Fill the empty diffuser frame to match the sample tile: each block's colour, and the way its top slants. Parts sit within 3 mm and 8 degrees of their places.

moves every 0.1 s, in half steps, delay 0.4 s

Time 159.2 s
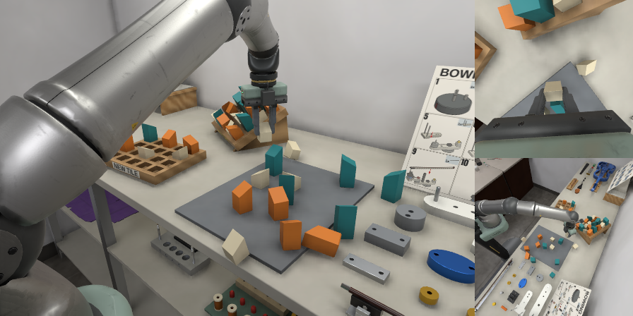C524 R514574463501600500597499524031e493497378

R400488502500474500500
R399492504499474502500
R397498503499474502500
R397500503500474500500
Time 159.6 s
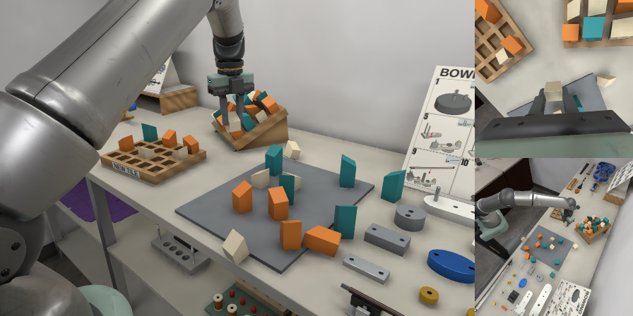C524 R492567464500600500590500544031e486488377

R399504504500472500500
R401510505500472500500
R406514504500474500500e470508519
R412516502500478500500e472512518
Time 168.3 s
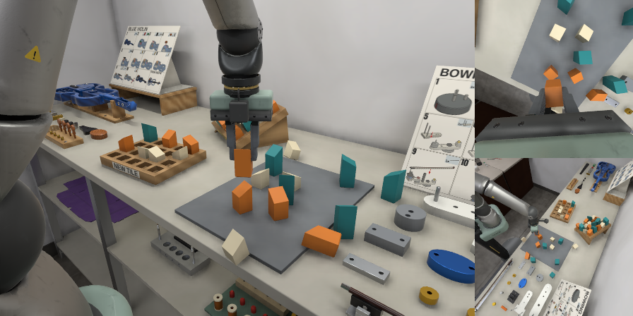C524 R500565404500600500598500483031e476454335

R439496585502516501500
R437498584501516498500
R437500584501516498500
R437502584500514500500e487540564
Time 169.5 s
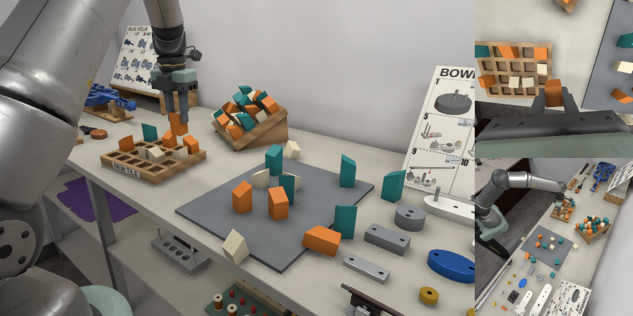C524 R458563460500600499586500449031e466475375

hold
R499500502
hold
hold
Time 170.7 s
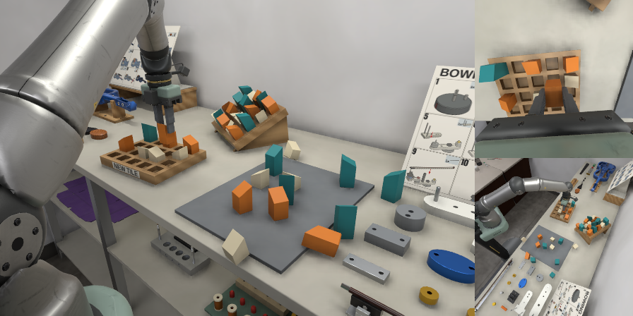C524 R447577475501600500580499440031e459491389

R500518500
R500516500
R500510500
hold
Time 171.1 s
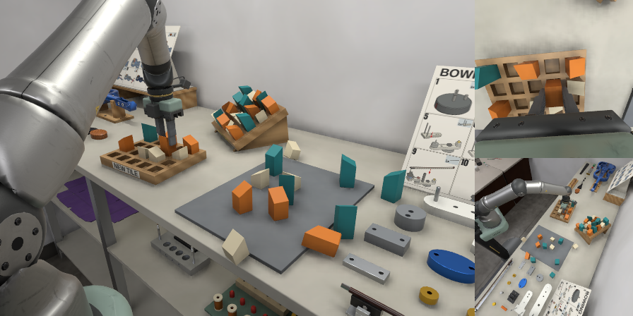C524 R447585475501600500580499440031e459494391

hold
R500500500499500502515
R500500500499500502513
hold
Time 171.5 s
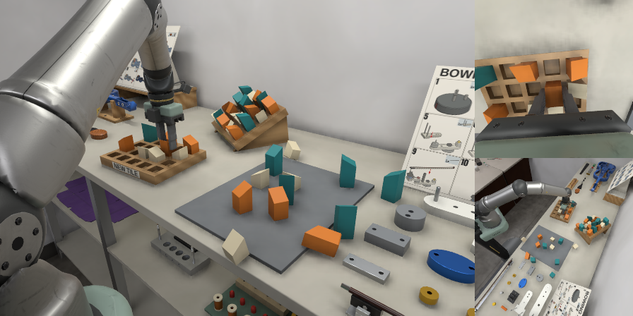C524 R447588475500600500580500440031e459496392

hold
R500488500
R500464500
R502446497
R508444495
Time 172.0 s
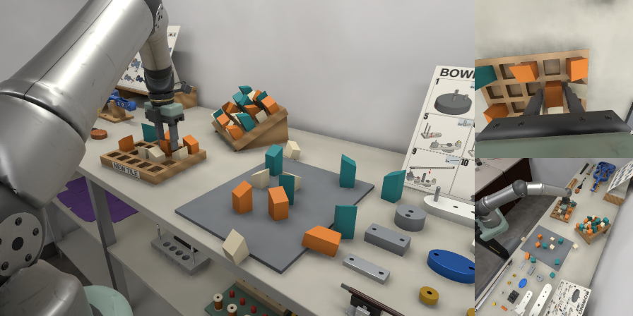C524 R447588475500600500580500440044e459496392

R525454485499502502500
R554464470495504504500
R576474455494504506510
R585484449494504506500e558470463
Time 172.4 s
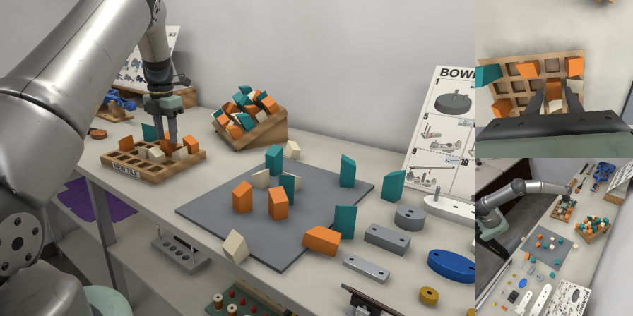C524 R447581475500600500580500440044e459493390

R586490447494504506500e558476463
R591492447494506506500
R589496446494506506500
R590496445492504505500
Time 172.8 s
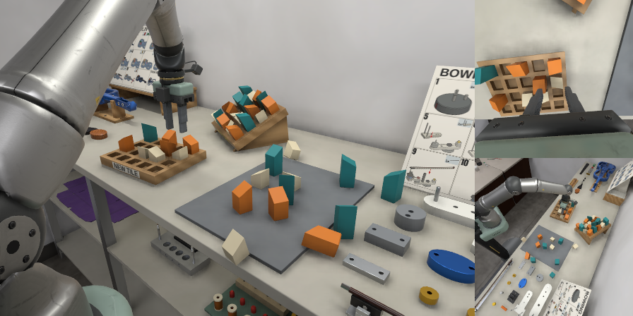C524 R458573469497600497579501438052e465486385

R592500446492504505500
R591502447492504505500
R591502447494506506500
R589504446494506506500e548506471
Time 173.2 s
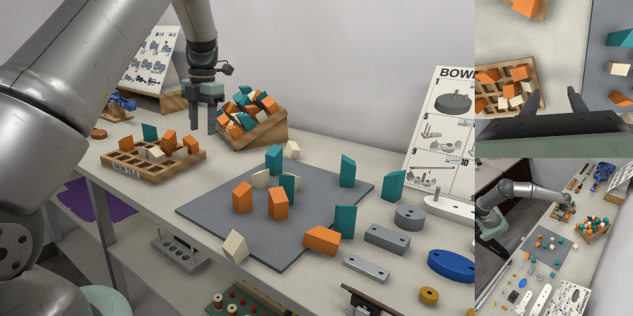C524 R477571457493600494576502435054e477481376

R590506445492504505500e547510473
R591510447492504505500e542514477
R587512450492504505500e540516480
R584516451492504505500e539520482
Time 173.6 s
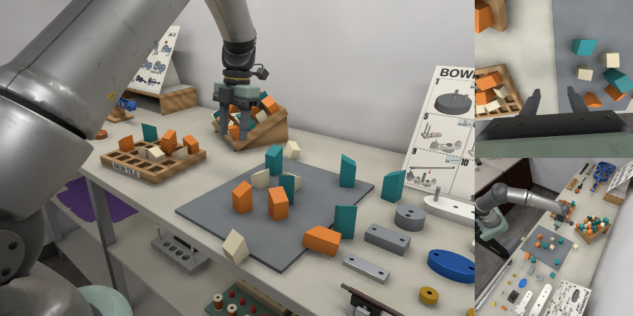C524 R498571445488599489574501432054e486480369

R570518458495504504500
R547518473
R525512485497502501500
hold
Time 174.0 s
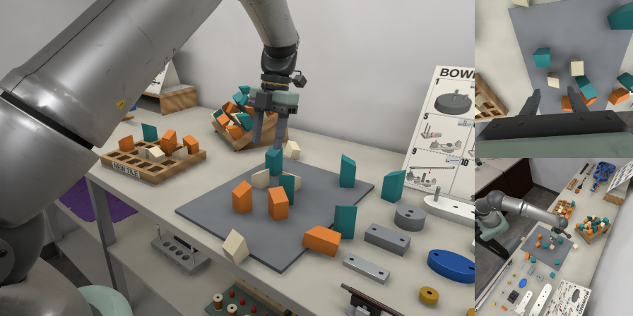C524 R517573433484597484571501430054e496482364

R503502499
R500500500
hold
R498512499
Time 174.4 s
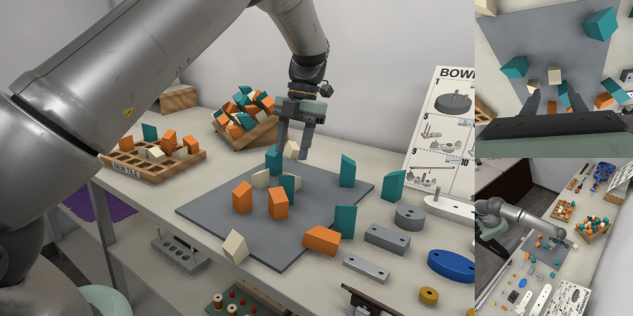C524 R529576426481597482570500428054e502486362

R498532499
R500550500
R500560500
R500558500
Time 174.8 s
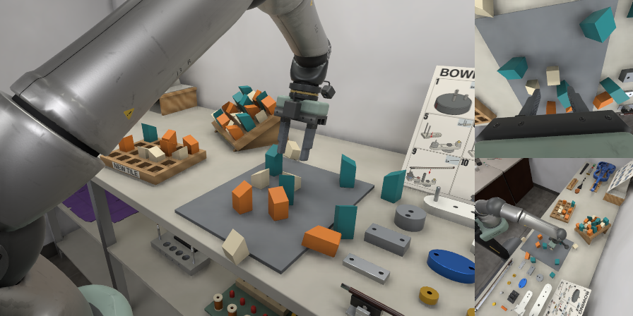C524 R529577426481597482570500428054e502486362

R500542500
R500524500501498498500
R500510500
hold
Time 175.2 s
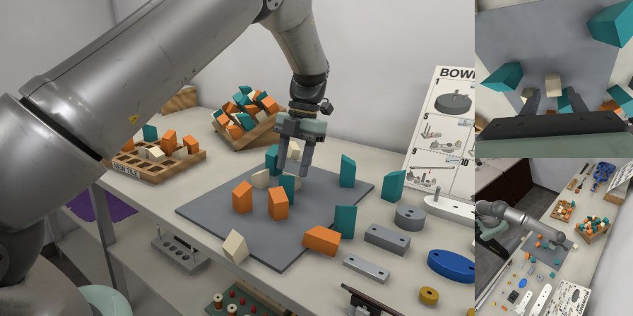C524 R529588426481596482570500428054e503490364

hold
hold
R500498500500500500460
R500500500500500500460
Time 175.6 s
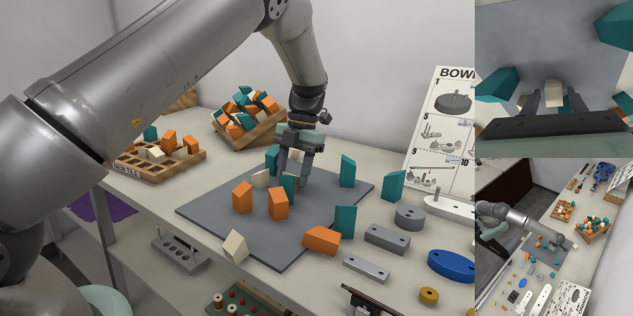C524 R529593426482597482570500429054e504493365

R500500500500500500460
R500500500500500500490
R499486502500504500490
R496462502500508500490
R483440513501516498500e487470487
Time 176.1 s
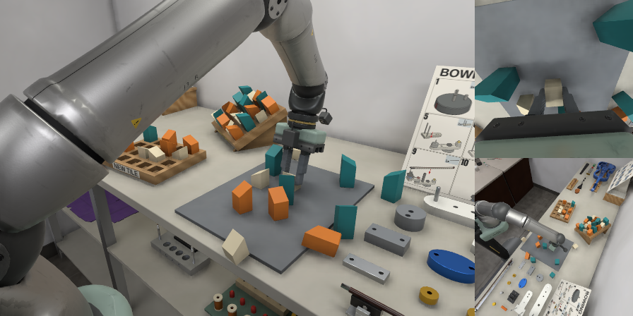C524 R529593426482597482570500429031e504493365

R462428531502526497500
R445430544502532497500
R429444555502534497500
R421458560502534497500
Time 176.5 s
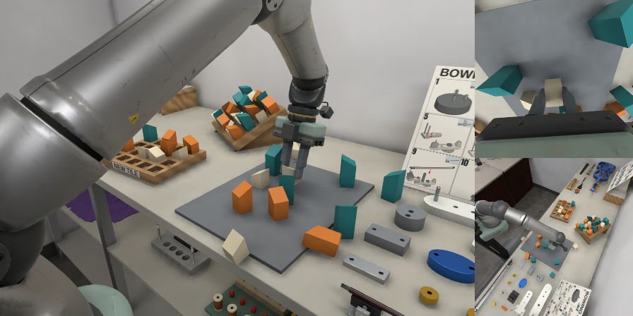C524 R528587427482597483567500426031e503491365

R419466563502534497500
R417472564501534498500
R414480565501534498500
R416484566501534498500e462502528
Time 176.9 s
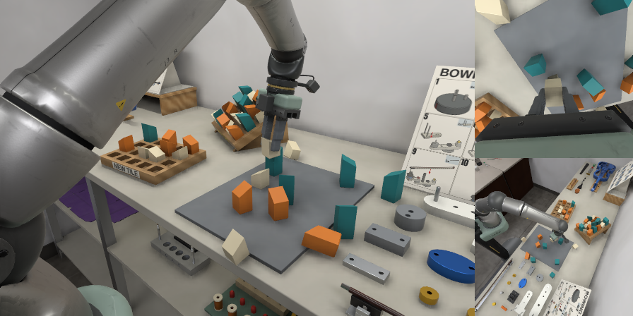C524 R515574437481598489547499412031e496483365

R416486566503534499500
R414492567503534499500
R413494566502534501500
R413496566502536501500
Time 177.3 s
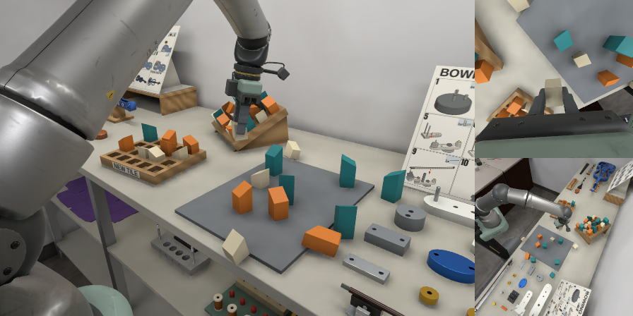C524 R496568451481598495522499402031e485481371

R416498566502536501500
R413500566503534502500
R414502567503534502500
R413504566502534504500
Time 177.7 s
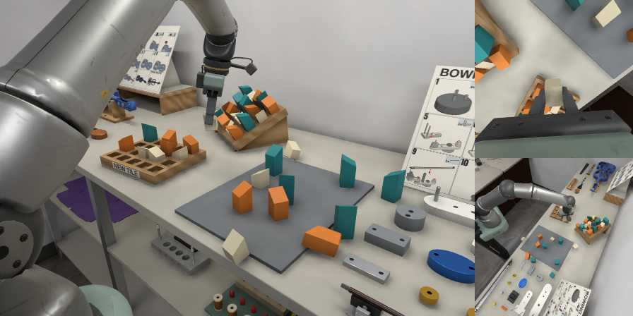C524 R477566466480598501495500400031e476483379

R414508567502534504500
R417512564502534504500
R418516562502532504500
R433516553502526504500
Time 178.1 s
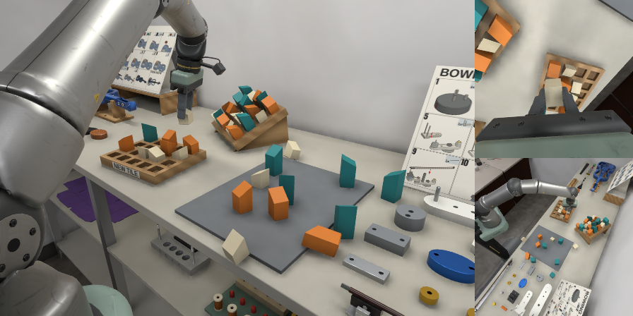C524 R458566481480598507469501405031e464489387

R454516537502520504500
R476512520501512503500
R490506508
hold
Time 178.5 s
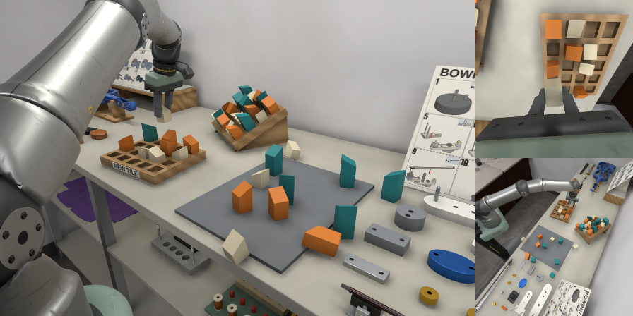C524 R440569495479597513447500415031e452501396

hold
hold
R500520500
R500542500
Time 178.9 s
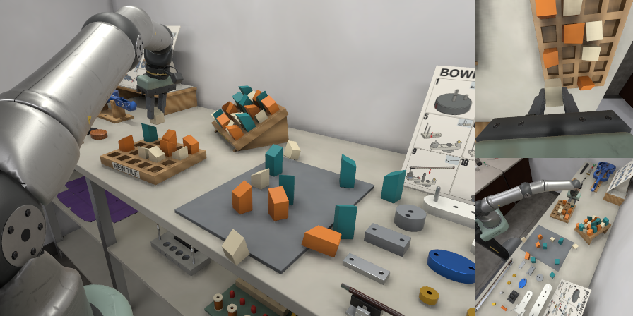C524 R435571499479597515440500420031e448510399

R502560501
R502562501
R500554500
R500538500
R500528500e508514502
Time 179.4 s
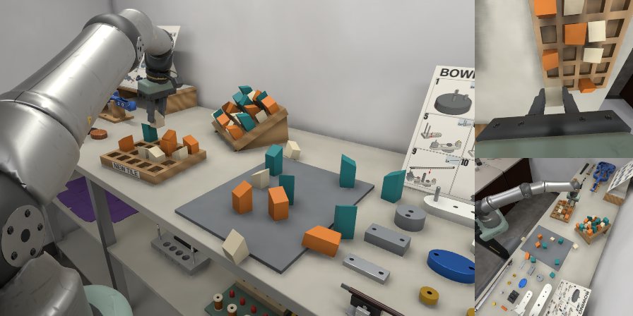C524 R435576499479597515441500420031e448511400

R500520500
R500516500
R500514500
R500510500
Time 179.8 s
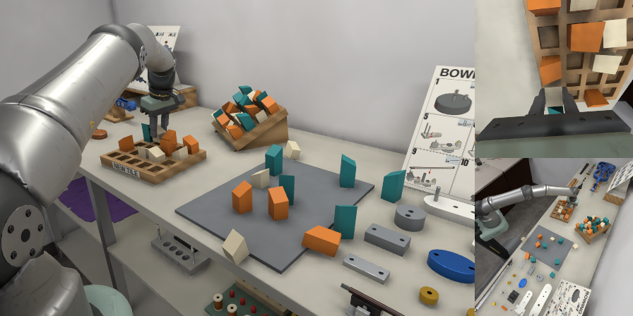C524 R435587499479597515441500420031e448515401

hold
R500502500
hold
R500502500500500500519
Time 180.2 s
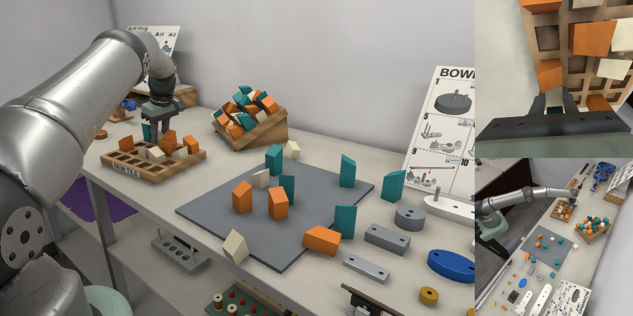C524 R435591499479597515441500420031e449517401

hold
hold
hold
R502496501
R502476501
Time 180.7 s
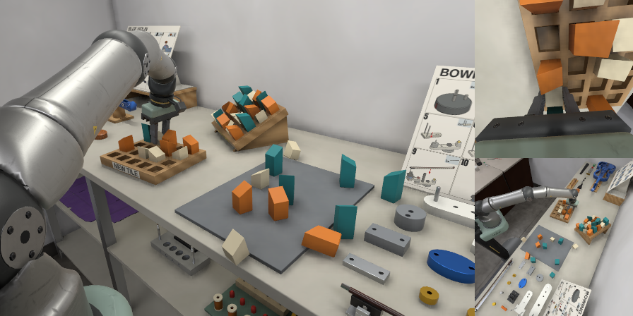C524 R435592499479597515441500420048e449517401

R501454498
R508444491498502496500
R523446481494502494500
R546458460493502493500
R570470439492504490504
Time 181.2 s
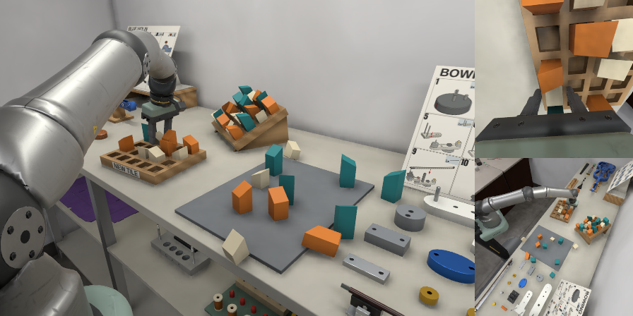C524 R435590499479597515441500420050e449516401

R580478430490504489500
R581488428488504488500
R581496428488504488500
R582498426488502488500e528452466
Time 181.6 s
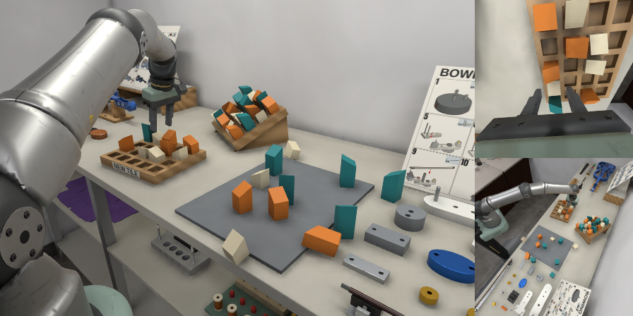C524 R440579494483598512439499420050e451506398

R581500428488502488500e527460467
R581502428488504488500e520464470
R581504428488504488500e517468473
R581506428489504487500e517470473
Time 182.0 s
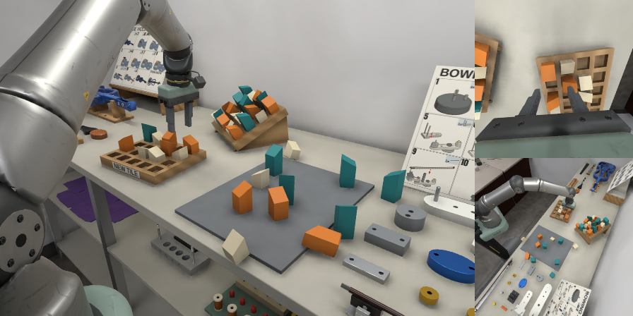C524 R458576478492600505437499423054e457490389

R581510428489504487500
R581510428488504488500
R580512430488504488500
R580516430489504487500
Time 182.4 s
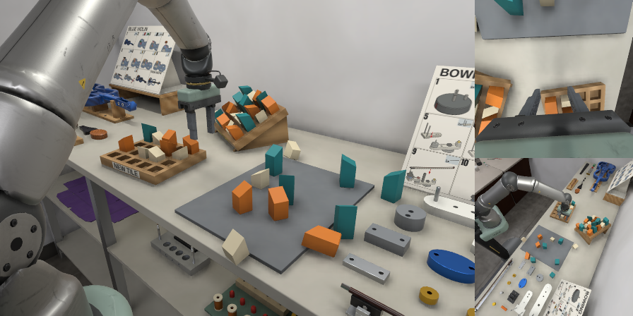C524 R476576462501600498435498424054e462481382

R577518432491504488500
R571520438492502490500
R552520452494502491500
R534518471495502492500e513504498
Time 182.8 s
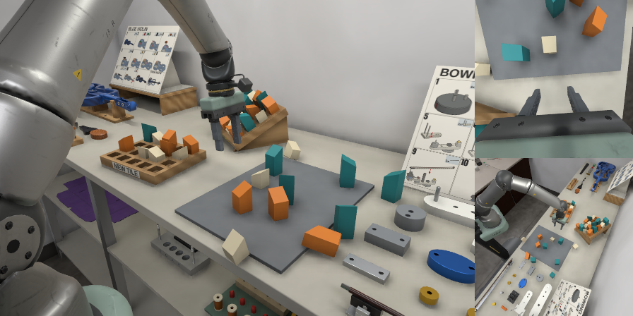C524 R495578446510599489432499426054e465476377

R516510486e510504499
hold
hold
hold
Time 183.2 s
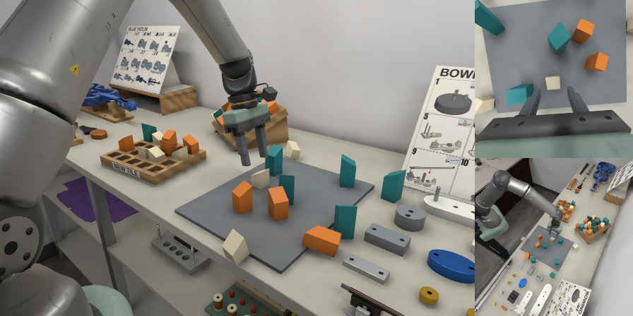C524 R510583433517597484431500428054e468475375

R499522502
R499542502
R500542500497500501500
R500530500
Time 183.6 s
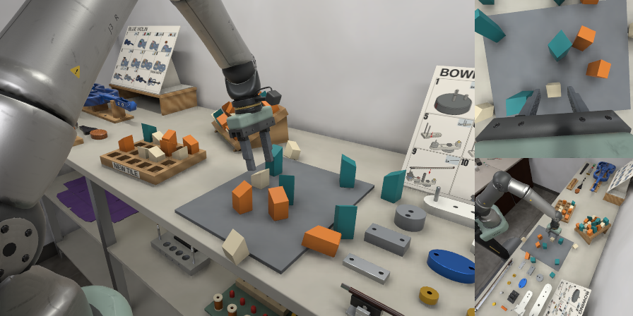C524 R511584431519597482430500428054e469475374

R500518500
hold
hold
hold
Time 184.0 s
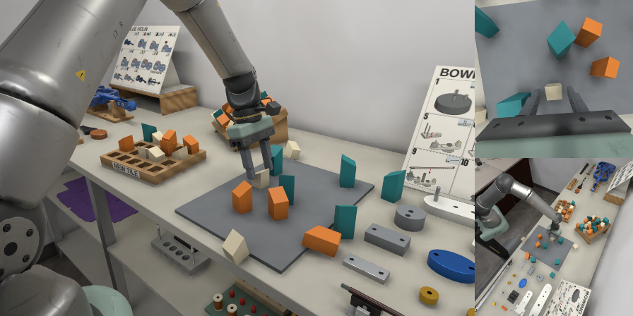C524 R511591431518597481430499428054e470479377

R500500500500500500460
R500500500500500500460
R500500500500500500467
hold
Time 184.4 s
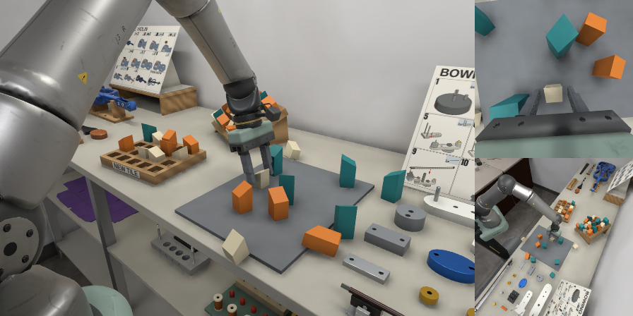C524 R511593431518596481430499428054e470480378

R499486502502496501500
R496464502502490501500
R488444509501482503500
R469432523501472505500
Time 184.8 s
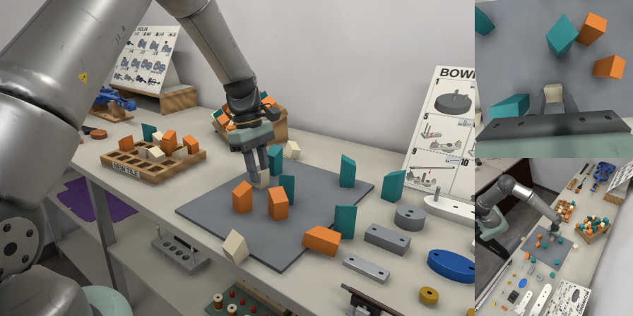C524 R511593431518596481430499428031e470480378

R453434535501466505500
R442444542501464505500
R433458548501462505500e485488493
R429466551501462505500e487494499
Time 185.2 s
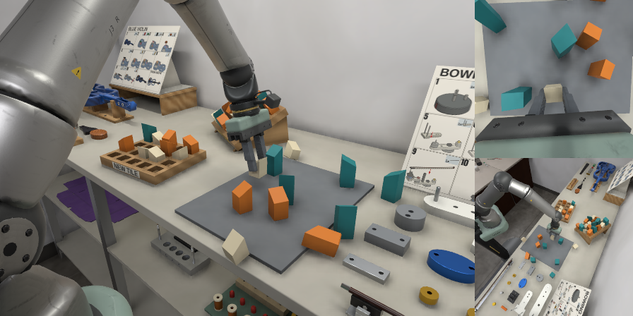C524 R509584433519597484438499421031e469476375

R426474553501462505500e482500506
R423480554502462504500e479504511
R426484553502464501500e480508514
R425484555502464501500
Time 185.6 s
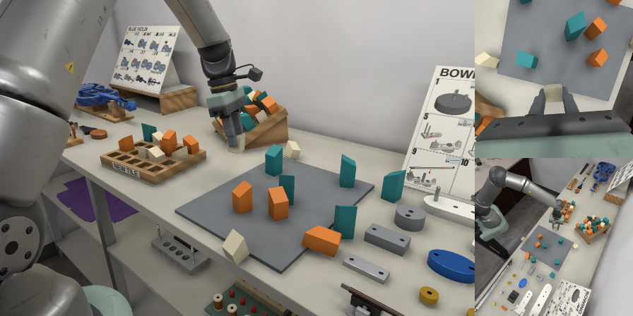C524 R496572442518598491463498407031e465471372

R422488555503462502500
R423492554503462502500
R425494555502462501500
R422496555503462499500
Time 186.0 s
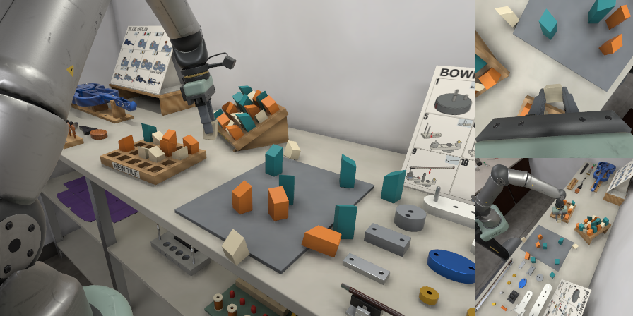C524 R479568454518598497491499400031e460472374

R423498554504462498500
R423500554504462498500
R422502555503462499500
R422504555504462498500
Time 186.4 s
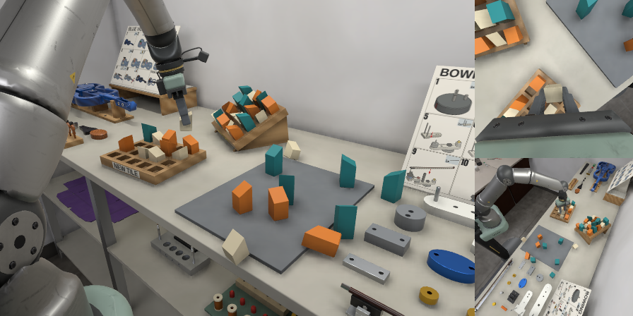C524 R462566467517599504521500402031e455476379

R423506556503464495500
R425508555503464495500
R426512553503464495500
R428514550503464495500
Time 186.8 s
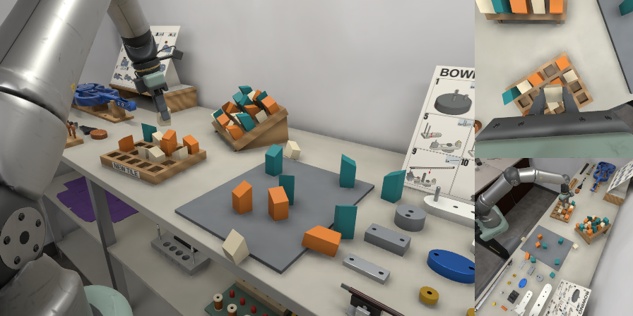C524 R445566479516598511548502412031e449483385

R438516544503470495500
R458516531502478497500
R478512517503486499500
R491506506
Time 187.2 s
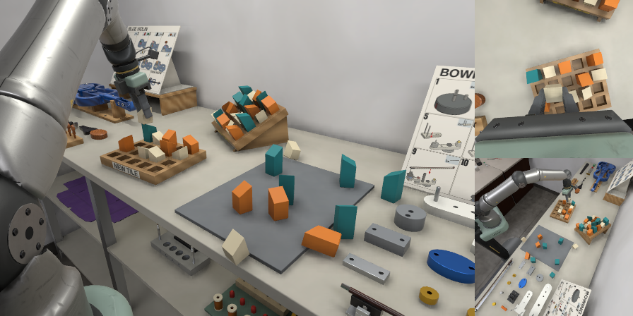C524 R428568491516597517571501429031e439494393

hold
hold
hold
R502520501
